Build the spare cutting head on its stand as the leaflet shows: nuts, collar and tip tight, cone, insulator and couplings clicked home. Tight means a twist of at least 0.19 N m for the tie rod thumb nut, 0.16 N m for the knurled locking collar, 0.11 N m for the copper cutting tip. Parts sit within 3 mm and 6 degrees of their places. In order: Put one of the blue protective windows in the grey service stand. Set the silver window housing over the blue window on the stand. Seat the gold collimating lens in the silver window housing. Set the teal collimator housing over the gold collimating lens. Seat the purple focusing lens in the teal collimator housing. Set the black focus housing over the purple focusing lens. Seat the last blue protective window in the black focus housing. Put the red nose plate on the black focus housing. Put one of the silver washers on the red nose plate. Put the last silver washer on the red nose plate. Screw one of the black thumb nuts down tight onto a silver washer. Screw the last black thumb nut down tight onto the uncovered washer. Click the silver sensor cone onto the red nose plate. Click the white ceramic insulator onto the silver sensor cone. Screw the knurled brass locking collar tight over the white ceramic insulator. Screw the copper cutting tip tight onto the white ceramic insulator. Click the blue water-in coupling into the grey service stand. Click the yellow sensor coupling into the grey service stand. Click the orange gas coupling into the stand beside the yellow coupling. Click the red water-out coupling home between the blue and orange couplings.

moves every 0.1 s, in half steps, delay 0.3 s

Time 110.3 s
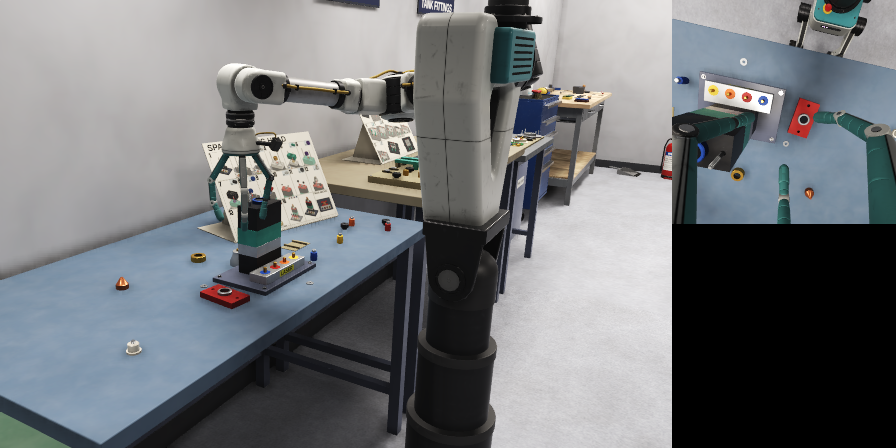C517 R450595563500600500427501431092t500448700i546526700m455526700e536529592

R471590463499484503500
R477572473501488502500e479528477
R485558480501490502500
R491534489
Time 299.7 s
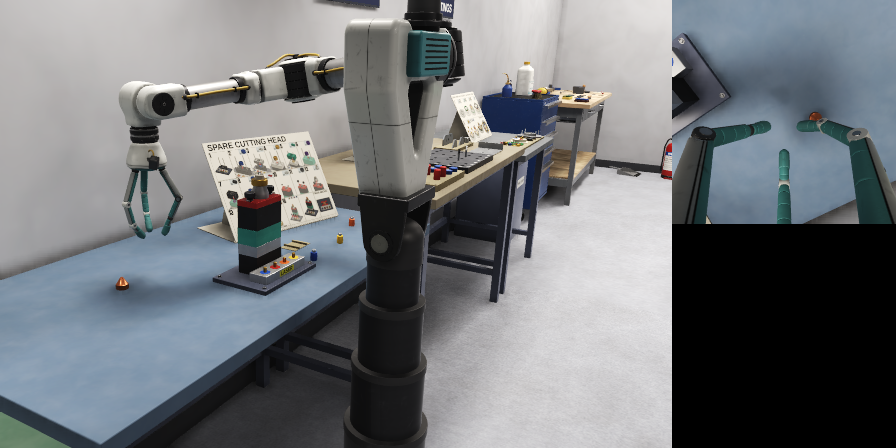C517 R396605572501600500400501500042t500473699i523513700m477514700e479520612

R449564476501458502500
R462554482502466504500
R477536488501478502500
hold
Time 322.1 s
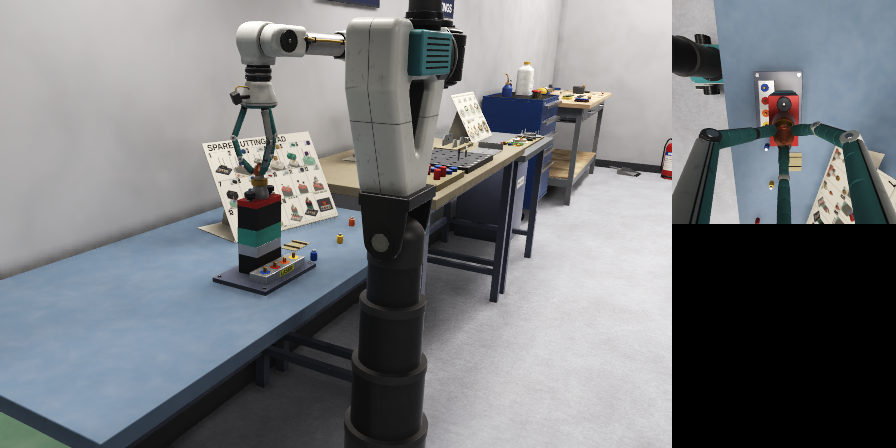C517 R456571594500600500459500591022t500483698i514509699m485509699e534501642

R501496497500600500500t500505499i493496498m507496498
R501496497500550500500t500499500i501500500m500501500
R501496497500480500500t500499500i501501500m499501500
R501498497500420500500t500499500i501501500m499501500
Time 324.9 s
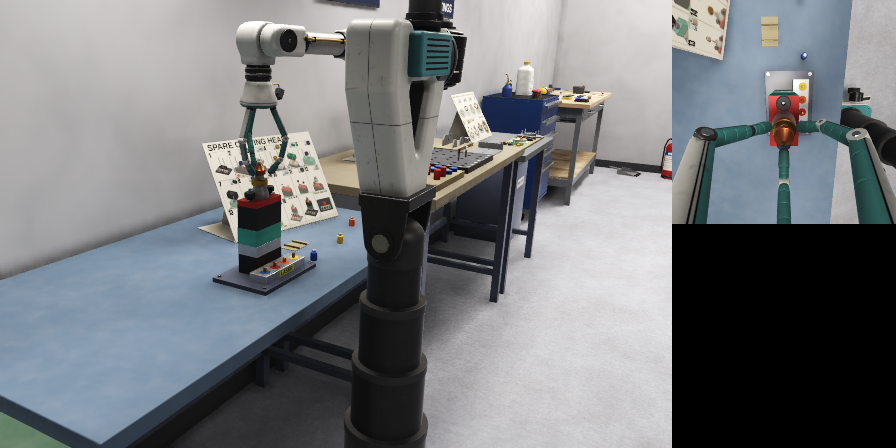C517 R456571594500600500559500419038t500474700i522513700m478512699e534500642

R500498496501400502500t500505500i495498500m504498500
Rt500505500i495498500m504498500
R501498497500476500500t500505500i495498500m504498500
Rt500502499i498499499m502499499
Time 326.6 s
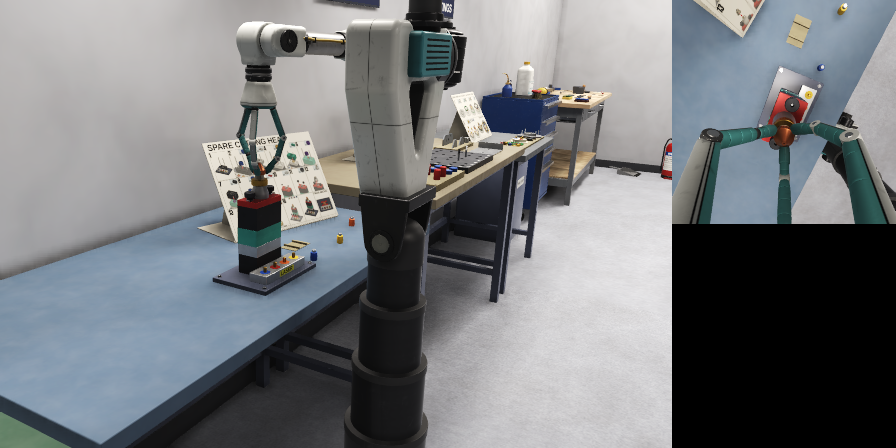C517 R456571594500600500566500424022t500483698i515508699m484509699e534501642

R500496496500644500500i474488489e504496498
R498496496500642500500
R499496498500642500500
R499496498500644500500e506496499
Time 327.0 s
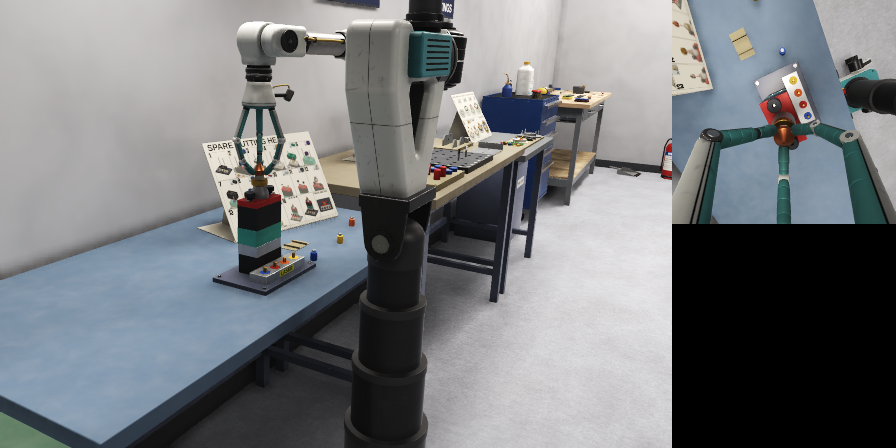C517 R457572594500600500501500400022t500483698i515509699m484509699e534501642

R499496498500644500500
R499496498500644500500
R499496498500644500500e506496499
R499496498500628500500
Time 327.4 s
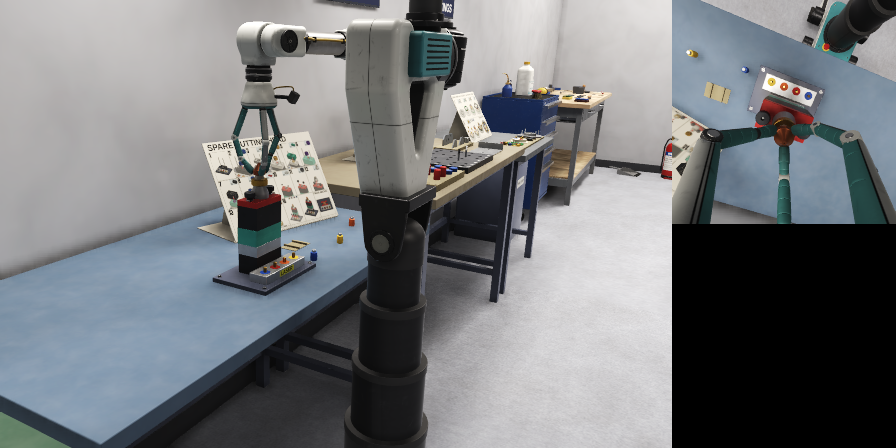C517 R456572594500600500430500429022t500483699i515509699m485509699e534500642

R499496498500598500500
R501496497500572500500
R501496497500556500500
R501496497500548500500
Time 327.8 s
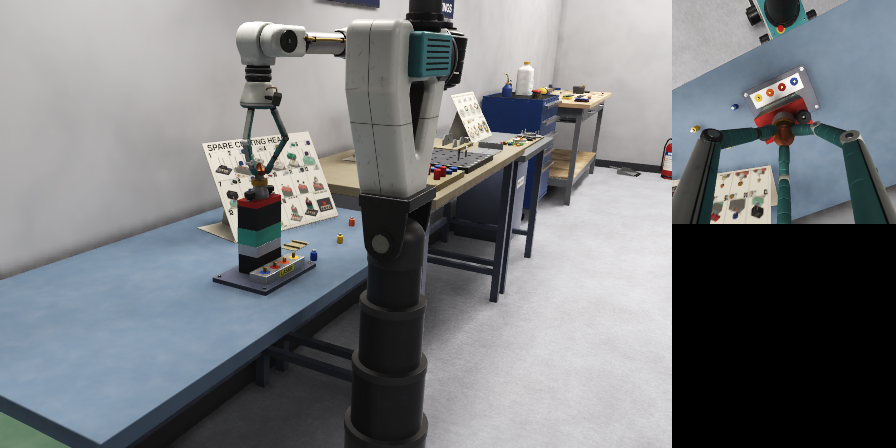C517 R456572594500600500400500497022t500483699i515509699m485509699e534499642

R501496497500546500500
R501496497500546500500
R501496497500546500500
R501496497502546499500e507496501
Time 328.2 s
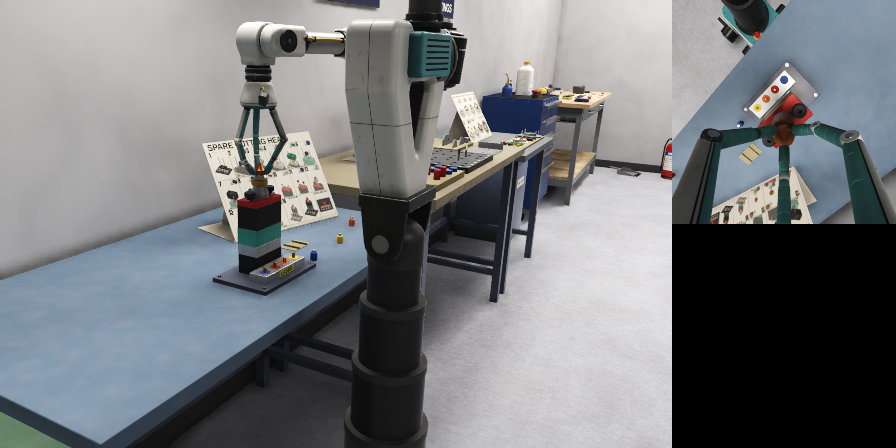C517 R456572594500600500404500529022t500483699i515509699m485509699e534499642

R501496497502546499500
R501496497501546502500
R501496497501546502500
R502496499500546500500
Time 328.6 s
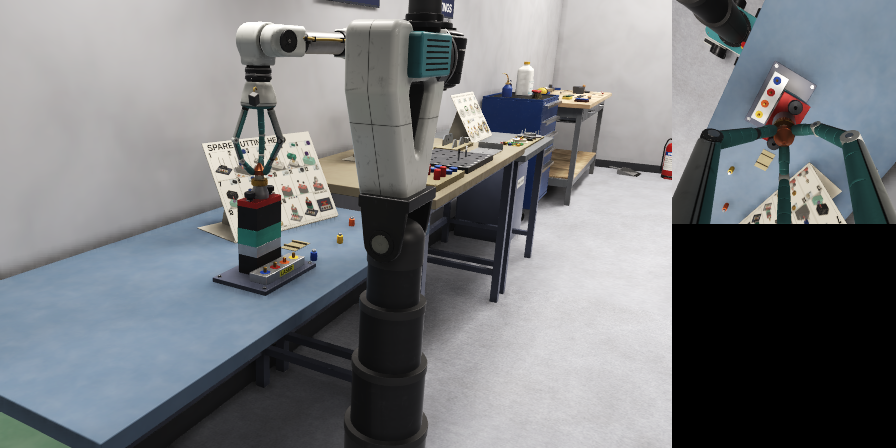C517 R456572594500600500415500552022t500483699i515509699m485509699e534499642

R501496497500544500500
R499496498500544500500i473488488m523483489
R501496497500546500500
R501496497500546500500e504496500
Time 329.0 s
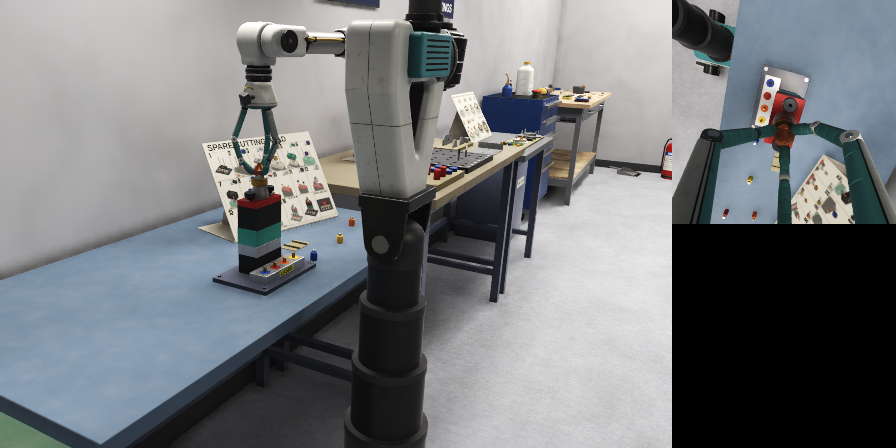C517 R456572594500600500431500572022t500483699i515508699m486510699e535499642

R501496497500546500500i472490489m521481490
R501496497500542500500
R501498497500532500500i471492488m520480489
R501496497500524500500
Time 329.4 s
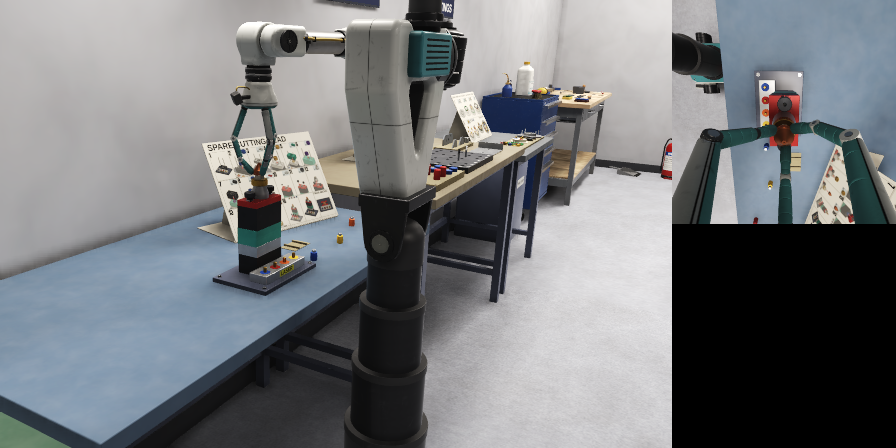C517 R456572594500600500451500587021t500483699i516506699m487511699e534499642

R501496497500518500500i470493488m519478489
R501496497502516499500
R501498497500498500500
Ri470494489m518477490
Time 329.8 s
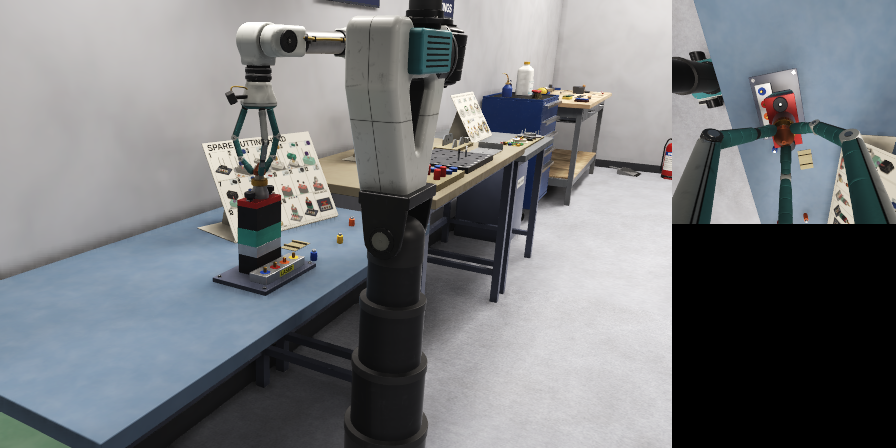C517 R456572594500600500467500594021t500483699i516506699m487511698e535499642

hold
hold
hold
Rt500513496i480494493m515486494
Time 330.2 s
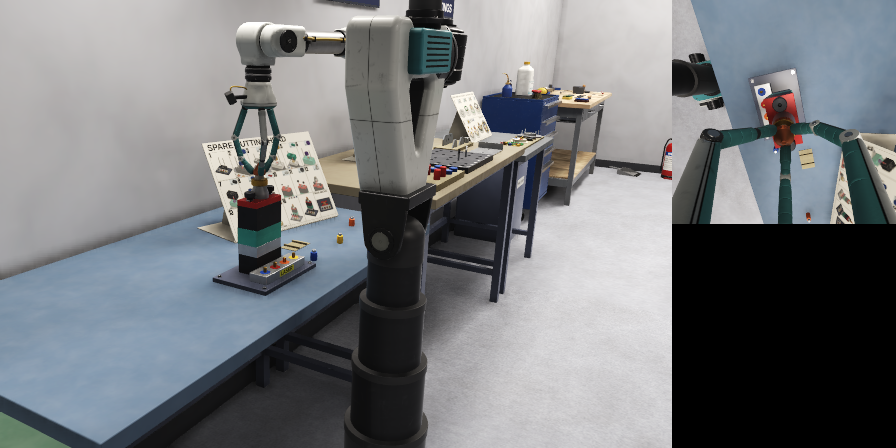C517 R456572594500600500468500595021t500483699i515507699m486510699e534499642

Rt500504499i494498498m504495498
Rt500499500i501500500m499500500
Rt500499500i501501500m499500500
Rt500498500i501501500m498500500
Rt500498500i501502500m498500500
Rt500496500i502502500m496501500
R500496496t500498500
Rt500498500i503502500m497501500
Rt500499500
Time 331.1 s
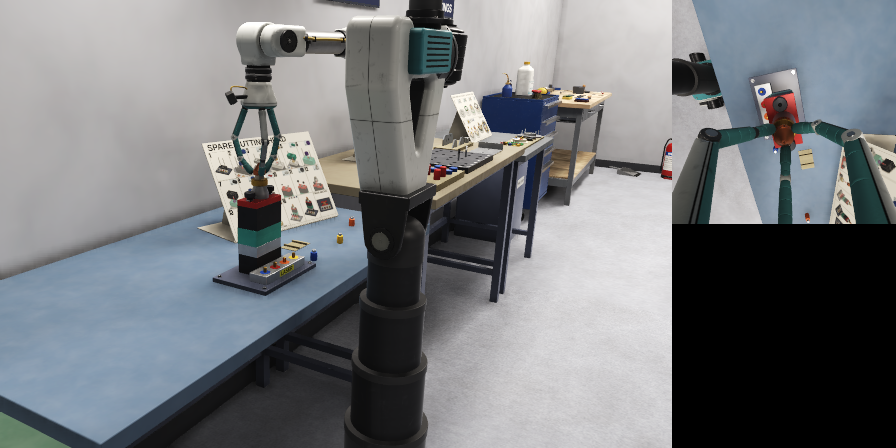C517 R456572594500600499467501595027t500480699i518509699m484512699e535499642

R501494497m498500500
R501480497t500499500
R501460497
R500442496
R500432496i500501500
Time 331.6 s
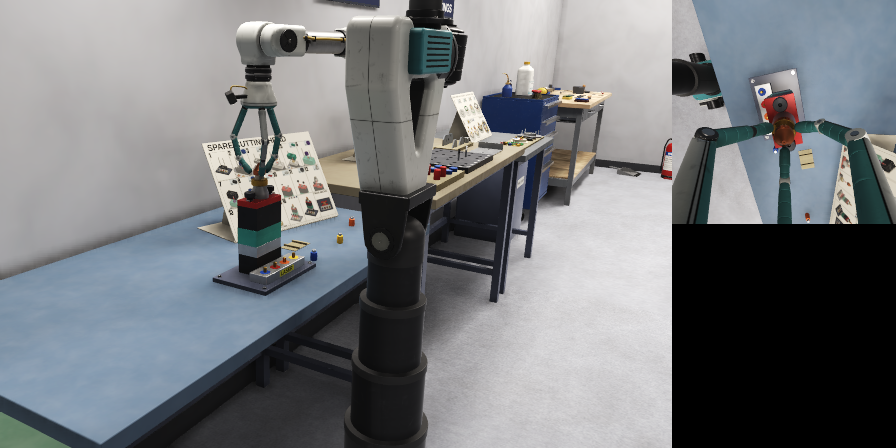C517 R456571594500600499468501595035t500476699i521511699m480513699e534499642

R501432497
R501440497
R501460497
R500478496
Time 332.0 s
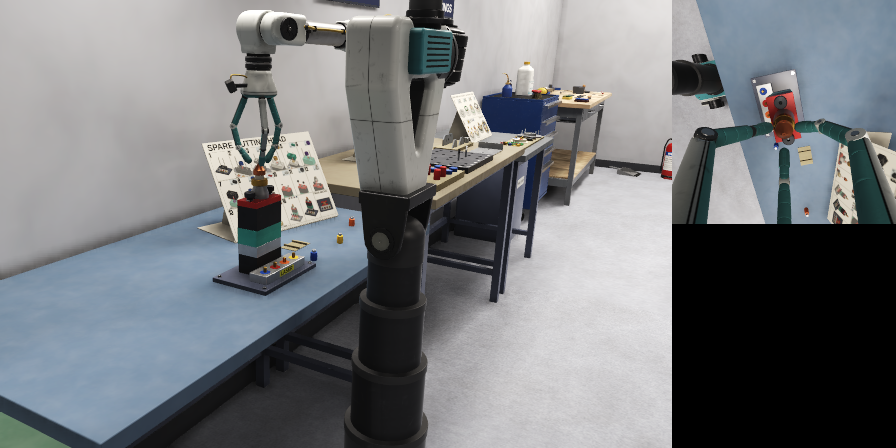C517 R456564594500600500468500595036t500476699i521512699m479513699e534496642

hold
hold
hold
hold
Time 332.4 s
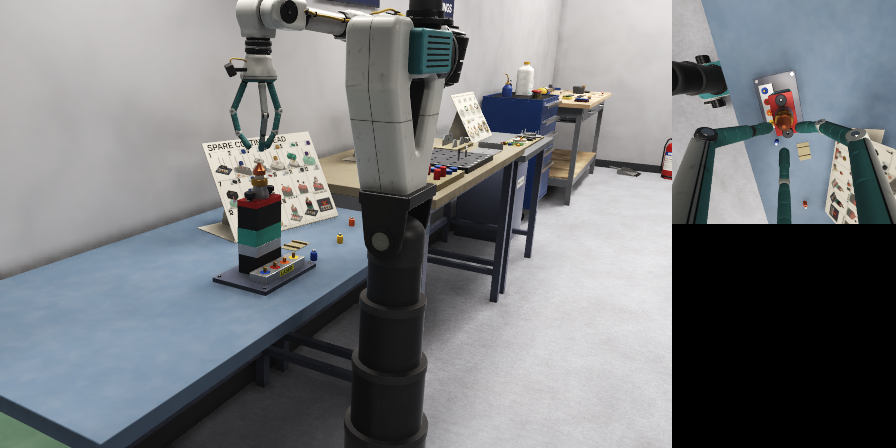C517 R456557594500600499467501595036t500476699i521512699m479513699e534493641

B496498500
B487491500
B476483500
B465476499
B456471499
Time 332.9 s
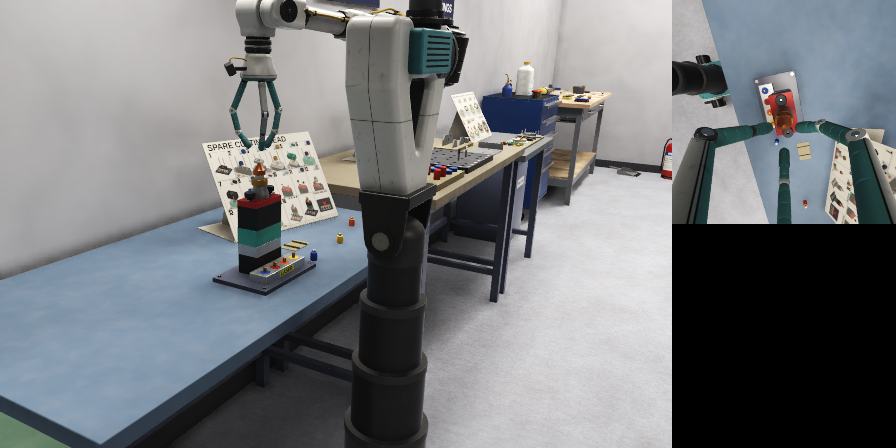C517 R457557594500600499468501595036t500476699i521512699m479513699e535493641

B452468500
B452468500
B455470499
B461475499
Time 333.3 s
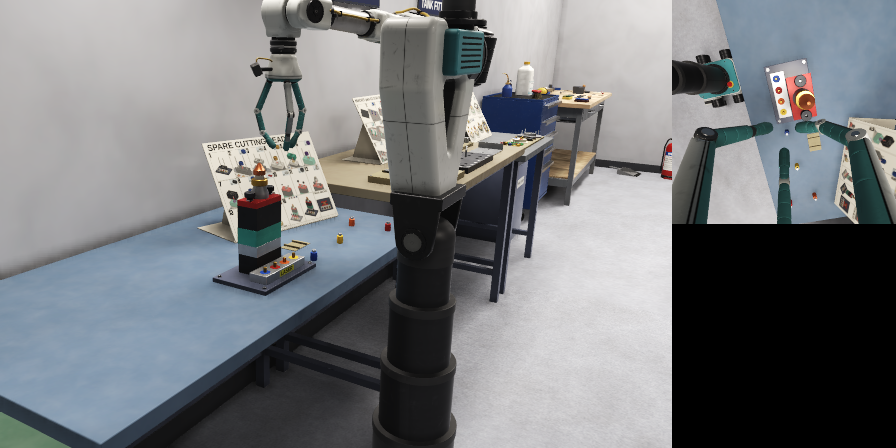C517 R474556595500600500468500595036t500476699i521512699m479513699e553493643

B471482499
B483490499
hold
hold
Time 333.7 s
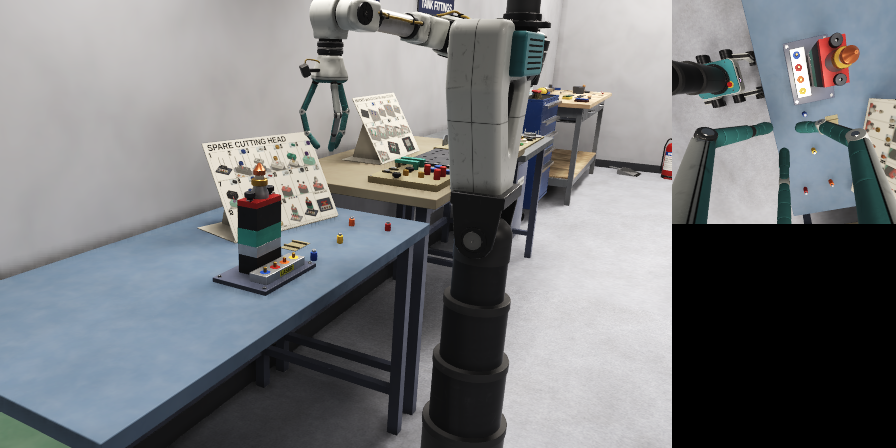C517 R499557599500600499468501595036t500476699i521512699m479513699e576493645

hold
hold
hold
hold
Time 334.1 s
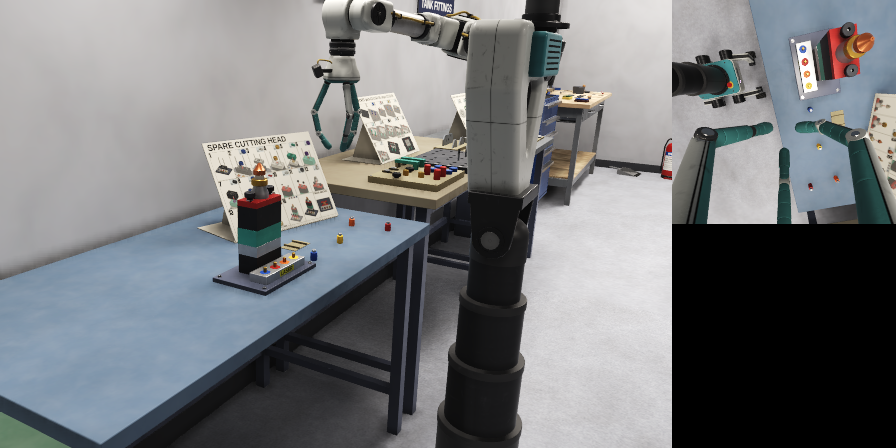C517 R503557598500600499468501595036t500476699i521512699m479513699e579492644

hold
hold
hold
hold
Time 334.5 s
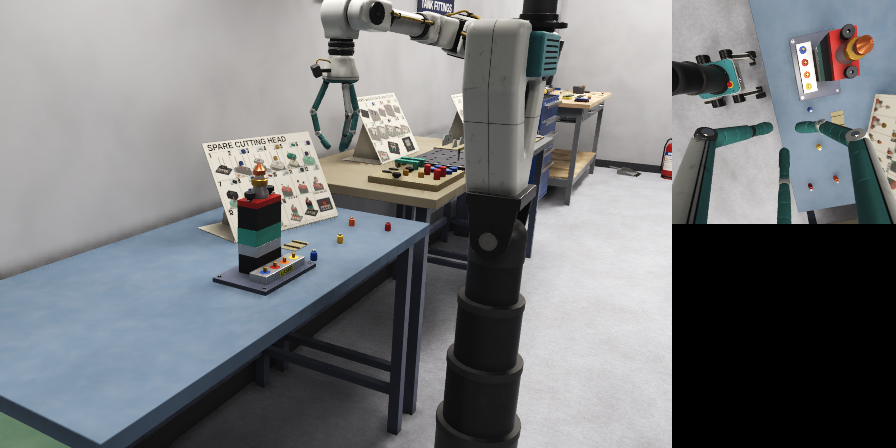C517 R503556598500600500468500595036t500476699i521512699m479513699e581493645

R497518503503496501500t500499500
R491540510504494500500t500505499i493496498m506496498
R485570522507490501500t500501500i498499500m501499500
R478592529508486503500t500504499i494496498m505497499
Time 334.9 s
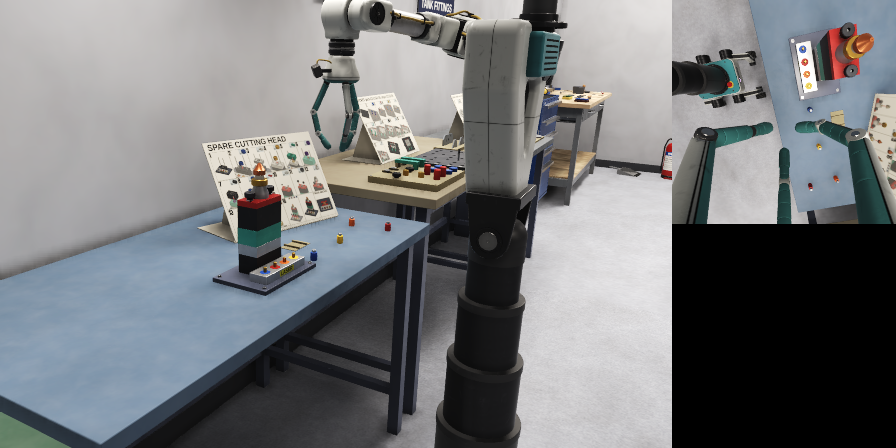C517 R503557598500600499468501595036t500476699i521512699m479513699e581493645

R473608533509482505500t500510497i487492496m513492496
R474618535511482506500t500499501i502501501m499501501
R475622537511480506500t500496502m495503502e503550501
R473624538512480508500
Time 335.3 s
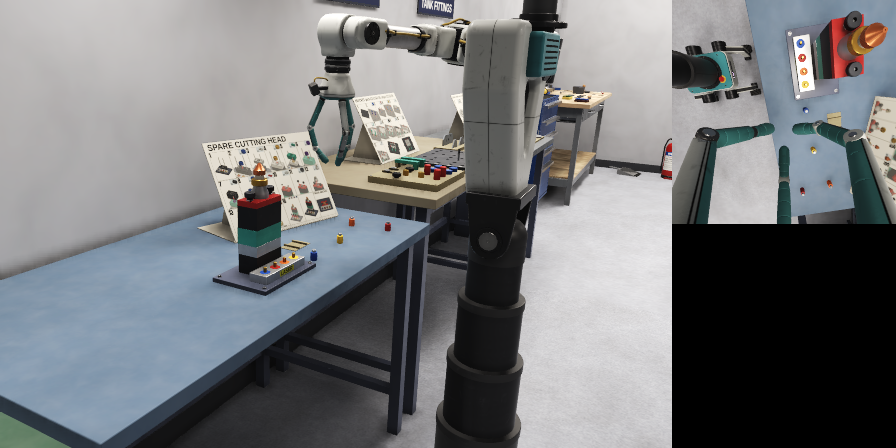C517 R500568602499600503462497593027t500479698i516509698m483510698e580497645

R474624540512480508500
R475626537512480508500
R476624536512482508500
R477620532510482509500e499552494
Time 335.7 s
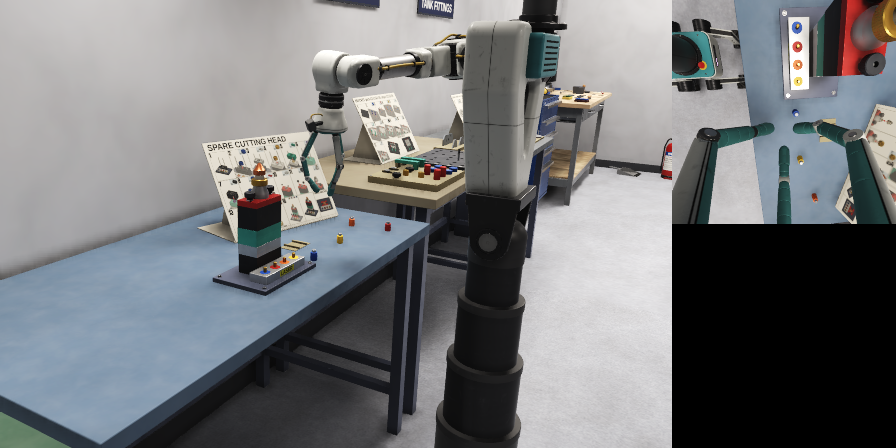C517 R494591610495599509452490587031t500478700i519511700m481511699e579508645

R481610528509482507500e497544493
R485596522509484507500
R491578515507488506500
R495560509504490505500
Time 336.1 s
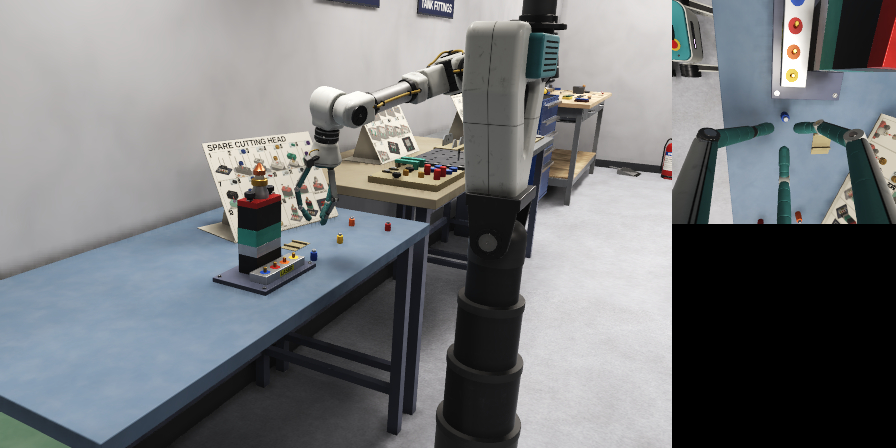C517 R491608616491599513445484582032t500478700i519511700m481511699e578515644

R497536503
hold
hold
hold
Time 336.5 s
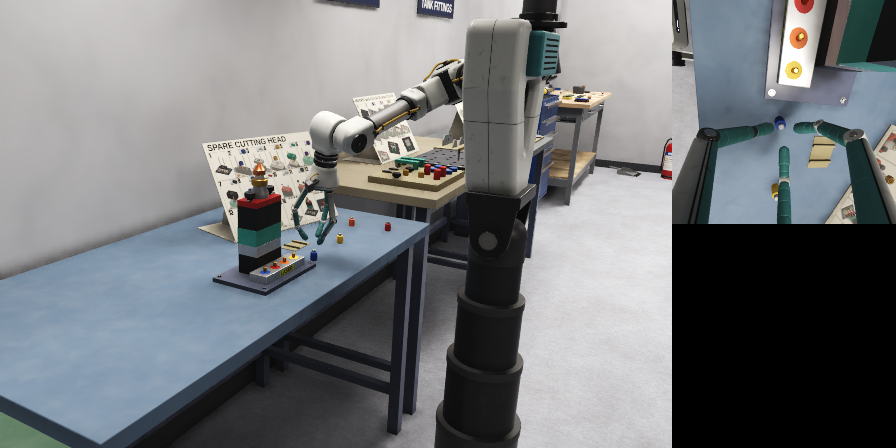C517 R489621619488598516439480577032t500478700i519511700m481511699e577521643

hold
hold
hold
R502498499
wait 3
R499496498
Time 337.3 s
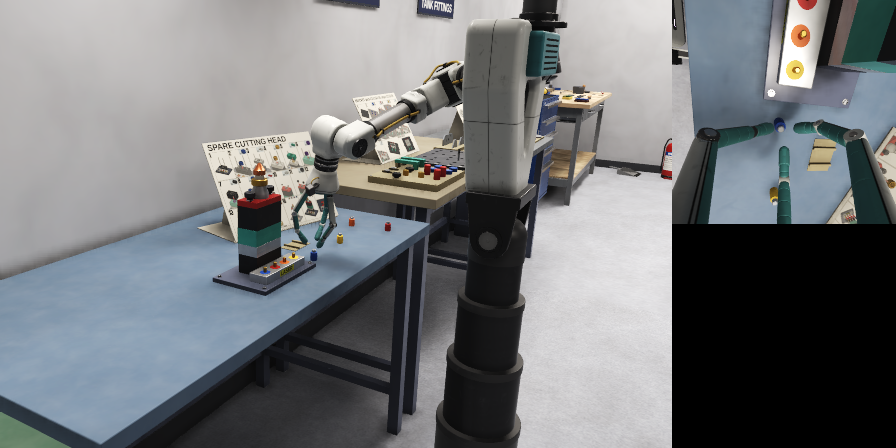C517 R488623619487598516439480576032t500478700i519511700m481511699e577522643

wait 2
R501518497
R501536497503500501500
R502548499
R501546497
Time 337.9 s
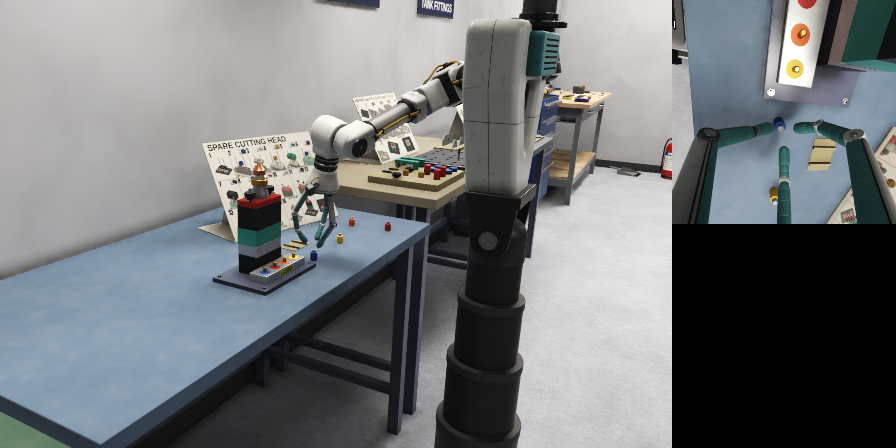C517 R488623619487598516439480576032t500478700i519511700m481511699e577522643

R501532497
hold
hold
Rt500503500i497499500m502499500
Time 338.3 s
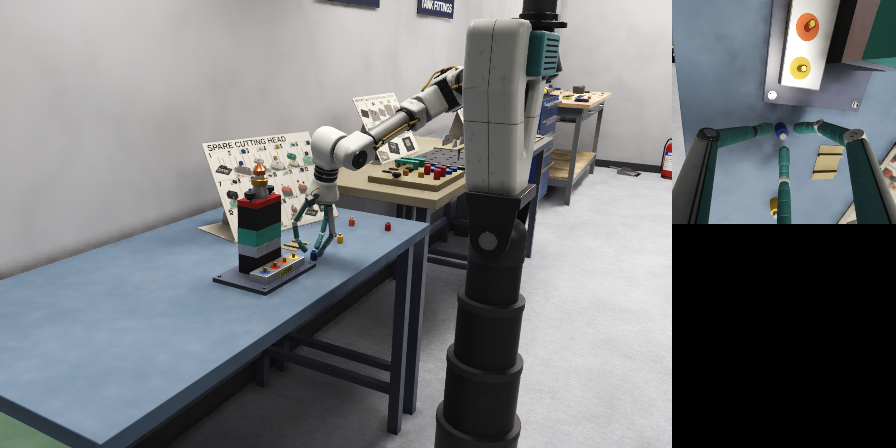C517 R488630620487598517439479576032t500478700i519511700m481511699e576525642

Rt500505500i496498500m504497500
Rt500505500i496497500
Rt500505500i496497500m504498500
Rt500505500i496497500m504498500
